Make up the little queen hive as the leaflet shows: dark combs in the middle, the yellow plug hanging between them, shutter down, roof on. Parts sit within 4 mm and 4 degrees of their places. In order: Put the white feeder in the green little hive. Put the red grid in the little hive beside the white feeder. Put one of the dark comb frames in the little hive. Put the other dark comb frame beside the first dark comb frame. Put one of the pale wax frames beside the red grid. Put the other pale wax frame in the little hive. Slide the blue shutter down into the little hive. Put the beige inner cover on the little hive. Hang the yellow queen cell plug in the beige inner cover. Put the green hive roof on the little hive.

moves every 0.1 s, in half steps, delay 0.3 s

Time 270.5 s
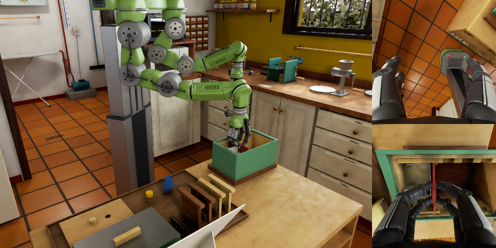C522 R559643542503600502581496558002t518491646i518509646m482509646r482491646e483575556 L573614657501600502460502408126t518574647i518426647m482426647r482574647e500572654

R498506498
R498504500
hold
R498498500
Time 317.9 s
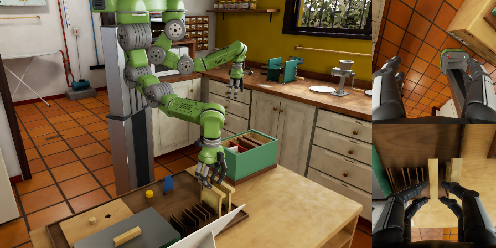C522 R522644470500600500580500560026t519479647i518521646m482521646r482480646e474579530 L573614657501600502460502408126t518574647i518426647m482426647r482574647e500572654

R500512500
R500514500
R500514500
R498514502
R498510502
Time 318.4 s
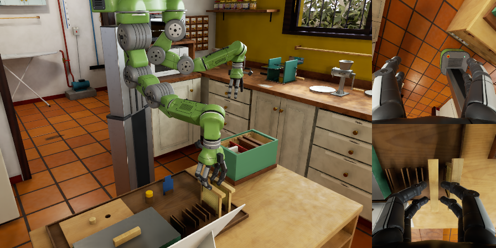C522 R522646470500600500580500560026t519479647i518521646m482521646r482480646e474580530 L573614657501600502460502408126t518574647i518426647m482426647r482574647e500572654

R498508502
R498504500
hold
hold
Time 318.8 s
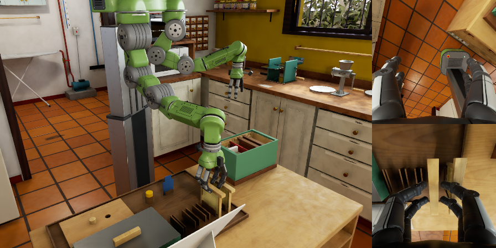C522 R522649470500600500580500560026t519479647i518521646m482521646r482480646e474581530 L573614657501600502460502408126t518574647i518426647m482426647r482574647e500572654

hold
Rt500505500i500495500m500496500r500504500
hold
Rt500506500i500495500m500496500r500504500
Rt500506500i500495500m500496500r500504500
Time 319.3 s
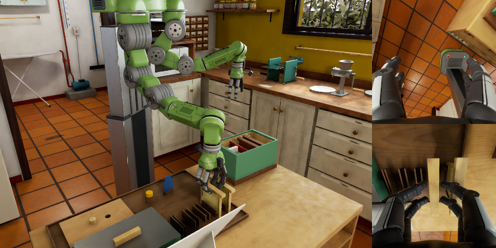C522 R522650470500600500580500560024t519480647i518520647m482520646r482480646e474581530 L573614657501600502460502408126t518574647i518426647m482426647r482574647e500572654

Rt500500499i500500499m500501501r500504501
R498500502t500503499i500497499m500499500r500501500
Rt500506497i500492497m500493497r500505497
Rt500510496i500487495m500487495r500510495
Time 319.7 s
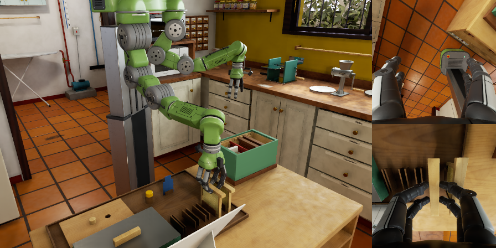C522 R522649470500600500580500560018t519484647i518518647m482518647r482484647e474581530 L573614657501600502460502408126t518574647i518426647m482426647r482574647e500572654

Rt500511496i500485494m500485494r500512495
Ri500485495m500487495
hold
hold
hold
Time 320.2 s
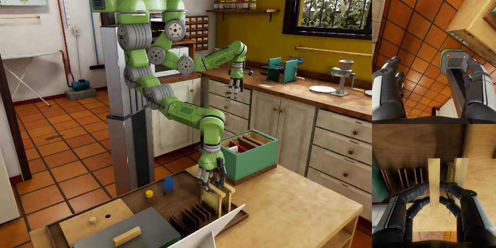C522 R522650470500600500580500560015t519486647i518517646m482516646r482485646e474581530 L573614657501600502460502408126t518574647i518426647m482426647r482574647e500572654

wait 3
R498490502
R500482502
R500470500
R498462500
R498452502
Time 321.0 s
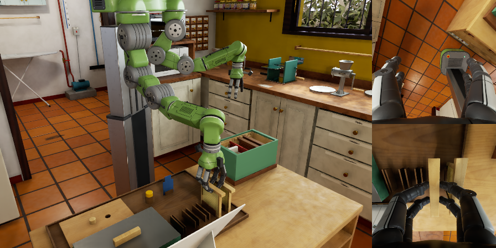C522 R522648470500600500580500560015t519486647i518516647m482516646r482485646e474580530 L573614657501600502460502408126t518574647i518426647m482426647r482574647e500572654

R498444502
R500438500
R498438500
R498442502
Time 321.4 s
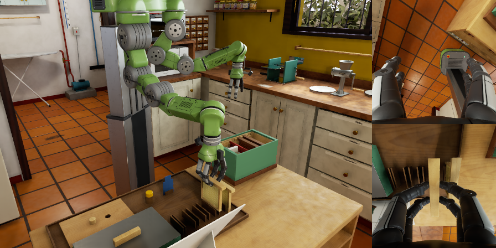C522 R522639470500600500580500560015t519486647i518516647m482516646r482485646e474577531 L573614657501600502460502408126t518574647i518426647m482426647r482574647e500572654

R498442502
R498440502
R498438500
R498440502
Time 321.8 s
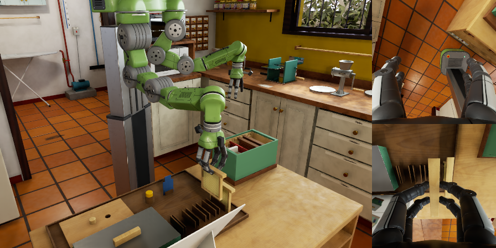C522 R522627470500600500580500560015t519486647i518516647m482516646r482485646e474572530 L573614657501600502460502408126t518574647i518426647m482426647r482574647e500572654

R500444504
R505454514
R513466525
R519480539
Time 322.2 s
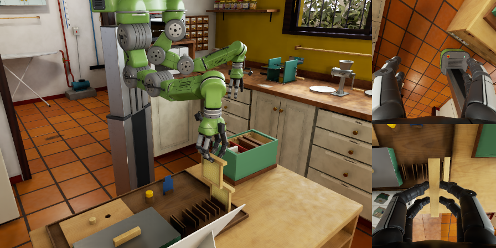C522 R522614470500600500580500560015t519486647i518516647m482516646r482485646e475566530 L573614657501600502460502408126t518574647i518426647m482426647r482574647e500572654

R524490547
R526494551
R528496553
R526496555500502500500
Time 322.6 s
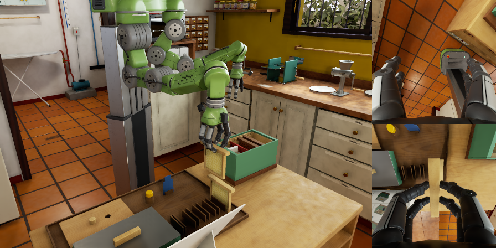C522 R526610477500600500580500560015t519486647i518516647m482516646r482485646e476563533 L573614657501600502460502408126t518574647i518426647m482426647r482574647e500572654

R526496553
R526496553e507500518
R528496555502500500500e511506516
R528498555e511512516 Le502500500
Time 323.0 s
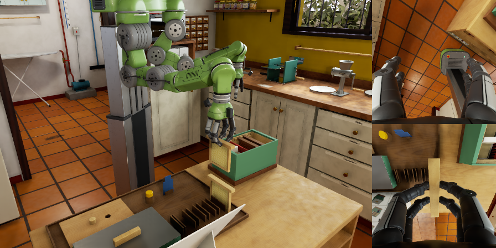C522 R532610487500600499581501559015t519486647i518516647m482516646r482485646e476563538 L573614657501600502460502408126t518574647i518426647m482426647r482574647e500572654

R528498553e511506516
R526498551e509500516
R526498551e509498516
R524496551e509502516
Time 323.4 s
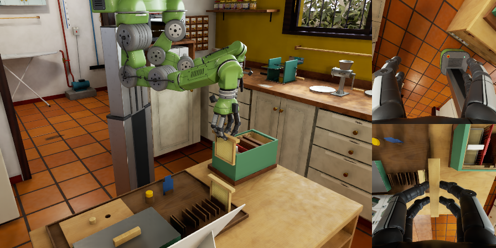C522 R539609500499600500581501559015t519486647i518516647m482516646r482485646e478564542 L573614657501600502460502408126t518574647i518426647m482426647r482574647e500572654

R524496551500502500500e511504514
R526498551e513504515
R528498551e513500515
R526498551e513496515
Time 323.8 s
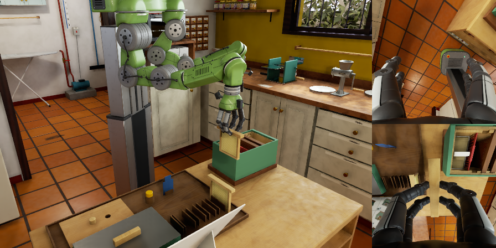C522 R544609509499600499581501559015t519486647i518516647m482516646r482485646e480564545 L573614657501600502460502408126t518574647i518426647m482426647r482574647e500572654

R526496553e511494514
R524496553502500498500e513494515
R524496553e513496515
R524496551
